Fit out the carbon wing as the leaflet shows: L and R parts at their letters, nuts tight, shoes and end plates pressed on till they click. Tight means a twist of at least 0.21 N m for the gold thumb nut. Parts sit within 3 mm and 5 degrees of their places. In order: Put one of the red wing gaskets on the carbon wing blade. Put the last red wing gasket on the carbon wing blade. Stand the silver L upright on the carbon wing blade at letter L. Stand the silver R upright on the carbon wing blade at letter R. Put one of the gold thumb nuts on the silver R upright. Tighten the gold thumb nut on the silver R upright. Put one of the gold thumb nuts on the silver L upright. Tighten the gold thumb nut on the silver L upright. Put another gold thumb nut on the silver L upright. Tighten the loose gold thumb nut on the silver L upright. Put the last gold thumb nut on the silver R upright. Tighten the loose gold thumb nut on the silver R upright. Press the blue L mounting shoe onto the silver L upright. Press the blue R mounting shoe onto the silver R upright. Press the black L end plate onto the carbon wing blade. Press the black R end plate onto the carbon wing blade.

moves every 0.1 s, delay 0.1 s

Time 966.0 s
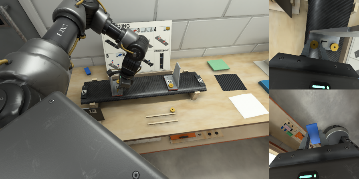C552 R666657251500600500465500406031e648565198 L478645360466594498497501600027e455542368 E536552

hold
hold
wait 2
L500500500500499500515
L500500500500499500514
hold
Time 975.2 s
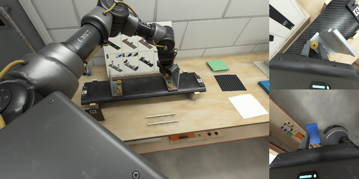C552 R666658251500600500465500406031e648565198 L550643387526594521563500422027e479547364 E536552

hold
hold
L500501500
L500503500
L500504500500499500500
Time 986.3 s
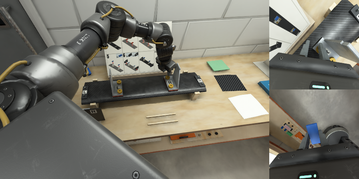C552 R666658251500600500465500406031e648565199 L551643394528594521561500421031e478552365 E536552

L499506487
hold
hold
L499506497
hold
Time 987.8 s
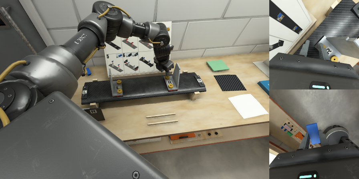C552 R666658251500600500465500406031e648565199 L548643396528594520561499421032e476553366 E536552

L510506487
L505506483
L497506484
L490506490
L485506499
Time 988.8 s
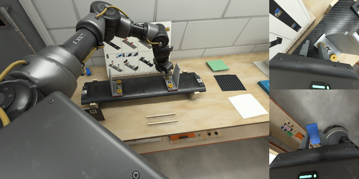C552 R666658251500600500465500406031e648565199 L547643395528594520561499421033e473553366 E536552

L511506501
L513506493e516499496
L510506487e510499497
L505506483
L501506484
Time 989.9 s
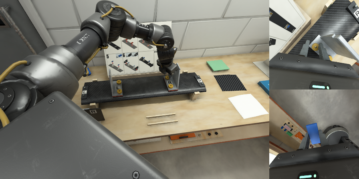C552 R666658251500600500465500406031e648565199 L551643390528594521561500421032e477552365 E536552

L499498494500499501500
L500498492500497500500
L500502493
L500506497
L499509499
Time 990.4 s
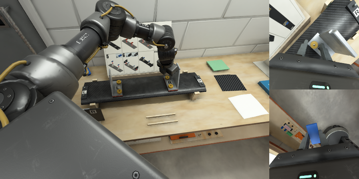C552 R666658251500600500465500406031e648565199 L550643387527594522563500423042e477552365 E536552

L500509500
hold
hold
hold
L499500500500500500460
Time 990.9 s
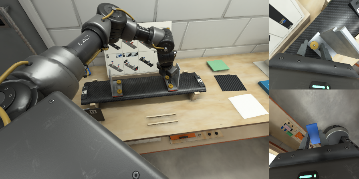C552 R666658251500600500465500406031e648565198 L551646387527594521563500423042e477553365 E536552

L499500500500500500460
L500500500500500500460
L500500500500500500466
hold
hold
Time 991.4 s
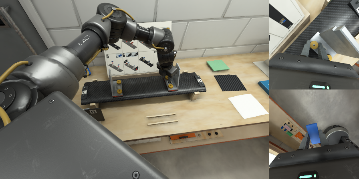C552 R666658251500600500465500406031e648565199 L550646387527594521563500423026e477554365 E536552

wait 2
L500500500500506500500
L500500500500513500500
L500500500500517500500
L500500500500518500500
L499500500500518500500
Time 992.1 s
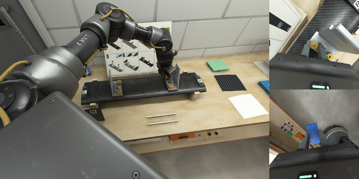C552 R666658251500600500465500406031e648565198 L551646387530594516549500413026e476553365 E536552

L499500500500518500500
L499500500501519500500
L499500500501518500500
L499500500500514500500
L499500501500510500500
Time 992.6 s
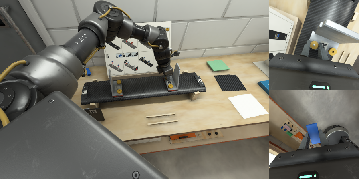C552 R666658251500600500465500406031e648565199 L551646387534594507522500402027e474552366 E536552

L499500501500507501500
L499500501501507501500
L500500500500499500500
hold
hold
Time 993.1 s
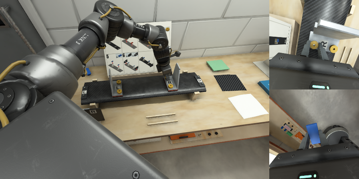C552 R666658251500600500465500406031e648565199 L550646387534594505515499401027e474552366 E536552

hold
hold
L499500500500499500514
hold
hold
hold
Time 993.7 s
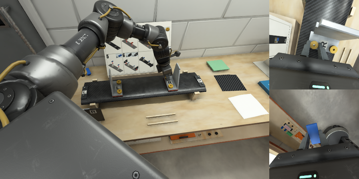C552 R666658251500600500465500406031e648565198 L550646387534594505516500401040e474552366 E536552

L500500500
hold
L500499500
L498494499
L496488499
L494483499
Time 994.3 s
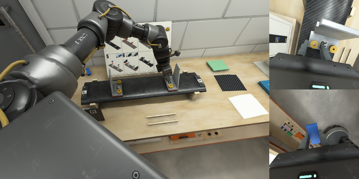C552 R666658251500600500465500406031e648565198 L550644387534594505517499401040e473551366 E536552

L491480499500499500500
L487478498499491500500
L482477497499481501505
L474471496498471502500
L468465495498464502503
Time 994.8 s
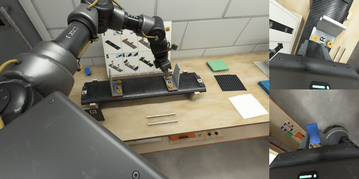C552 R666658251500600500465500406031e648565198 L542633385531594511538499408045e465543367 E536552

L465461494498460502500
L464461493497459502500e483473498
L463462493497459503500e488470496
L463463493497459503503e493464493
L462466495497459503500e495459490
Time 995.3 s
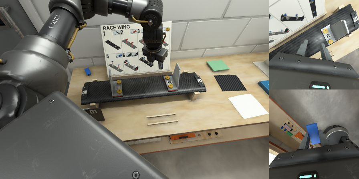C552 R666658251500600500465500406031e648565198 L525614382516596524588497453043e456530366 E536552

L459469497497459502505e492458488
L456475499497459501500e488465489
L454481502497459500500e484472490
L451489506497459500500e478484494
L450494510497459499500e474492496
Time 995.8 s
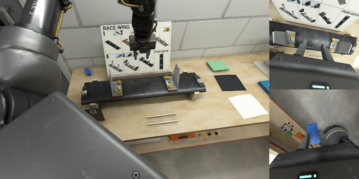C552 R666658251500600500465500406031e648565199 L503603383498597524598497521048e448515362 E536552

L449498512497459498500e470498497
L448500512497459498504e468501497
L448501511497459498500e469499495
L448500512497459498505e470500495
L448500512498459498500
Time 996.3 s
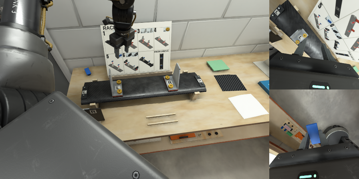C552 R666658251500600500465500406031e648565198 L478602389488598514560496580053e432514360 E536552

L449500512498460498500
L450501512498460498500
L452502512498460498503
L454506513498460498500e476513496
L457511514499460498500e479513496
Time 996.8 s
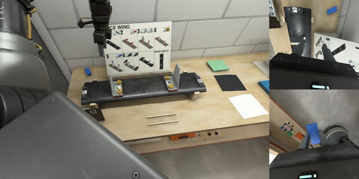C552 R666658251500600500465500406031e648565198 L453603395487599501494498600056e417520357 E536552

L461518515500460499500
L465523517501460499500
L468530519502460499500
L471535520503460499504
L473538520503460499500
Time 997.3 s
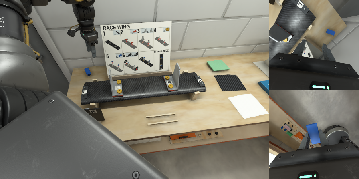C552 R666658251500600500465500406031e648565198 L436616403492600495431498572056e411530358 E536552

L473539521504460499500
L474538521504460499500
L474539521504460499500
L474539521504460499500
L474539521503460499500
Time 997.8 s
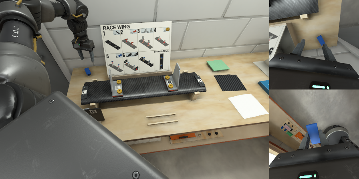C552 R666658251500600500465500406031e648565198 L423635414497600496401497511060e412544361 E536552

L475538522503460498500
L476537522504462498500
L480531518504469499500
L486522512503477500500
L494512507502488500500e515520504
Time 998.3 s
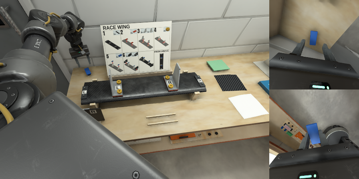C552 R666658251500600500465500406031e648565198 L412651422500600499411500454060e421560364 E536552

L498504503e508510503
L500500501500500500500e505503501
L500499500500500500500e500499500
hold
hold
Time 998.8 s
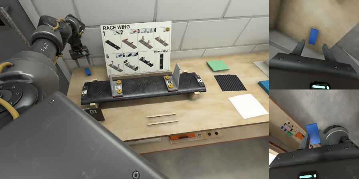C552 R666658251500600500465500406031e648565198 L411652423500600500413500450060e423563364 E536552

hold
L501513500500500500493
L503526501500500500488
L503536501
L502535502
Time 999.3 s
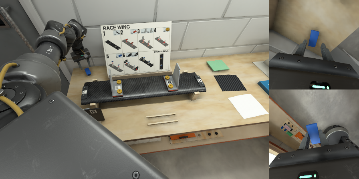C552 R666658251500600500465500406031e648565199 L412661424500600500413500450048e428571364 E536552

L501529501
L501520500
L500510500500500500500
hold
hold
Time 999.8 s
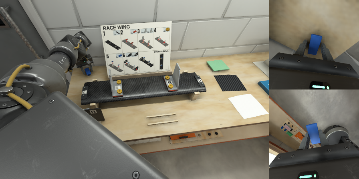C552 R666658251500600500465500406031e648565199 L412670424500600499413500450048e433580363 E536552

L500500500500500500460
L499500500500500500460
L499500500500500500460
L500500500500500500460
L500500500500500500468
hold
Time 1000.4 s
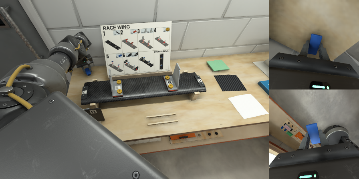C552 R666658251500600500465500406031e648565199 L412670424500600499413500450031e433581363 E536552

L500498500
L500488500
L500476500
L500471500e489471506
L500473498e488474504
